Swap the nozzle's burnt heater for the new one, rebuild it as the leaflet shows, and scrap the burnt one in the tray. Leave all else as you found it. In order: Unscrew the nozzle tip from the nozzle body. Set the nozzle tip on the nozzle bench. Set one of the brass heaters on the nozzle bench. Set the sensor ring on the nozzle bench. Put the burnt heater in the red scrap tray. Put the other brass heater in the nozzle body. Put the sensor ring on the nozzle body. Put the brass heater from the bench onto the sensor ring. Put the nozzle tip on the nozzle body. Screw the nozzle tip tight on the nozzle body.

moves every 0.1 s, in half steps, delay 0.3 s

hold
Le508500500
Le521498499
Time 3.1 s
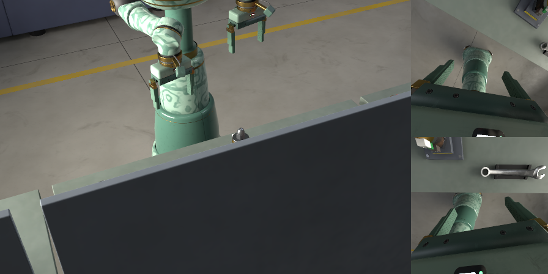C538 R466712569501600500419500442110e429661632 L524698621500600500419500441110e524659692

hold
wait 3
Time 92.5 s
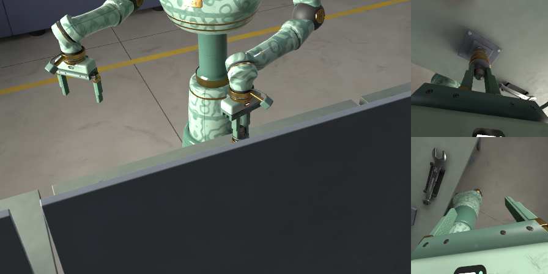C538 R396712577500600499408500539110e430662641 L515728545500600500411500455023e569659592

L501500504499610502500
L501500504500612500500
L501500504500612500500
L501500504500610500500
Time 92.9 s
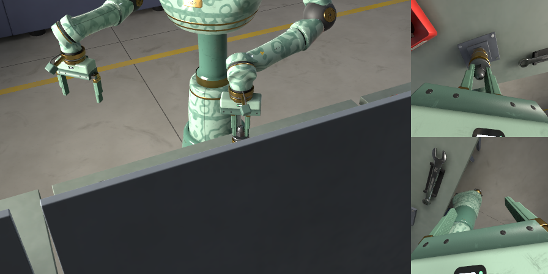C538 R396712577500600499408500539110e430662641 L515729545500600500406500533023e574655584

L501500504500610500500
L501500504500612500500
L501500504500612500500
L501500504500612500500
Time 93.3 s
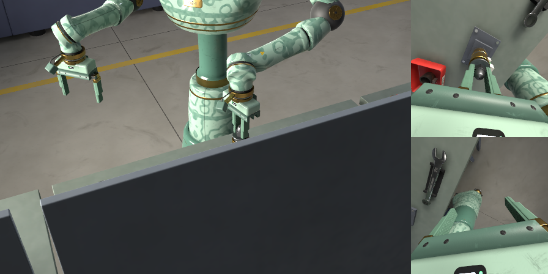C538 R396712577500600499408500539110e430662641 L515729545500600500450500586023e576652578

L501500504500612500500
L501500504500612500500
L501500504500610500500
L501500504500610500500
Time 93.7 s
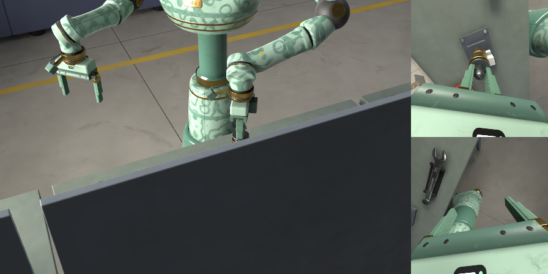C538 R396712577500600499408500539110e430662641 L515729545500600500527500596023e577648572

L501500504500612500500
L501500504500612500500
L501500504500612500500
L501500504500612500500
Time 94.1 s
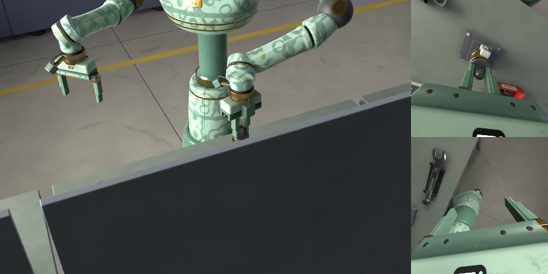C538 R396712577500600499408500539110e430662641 L515729545500600500588500547023e578645567

L501500504500612500500
L501500504500604500500
L501500504500566500500
L501500504500526500500
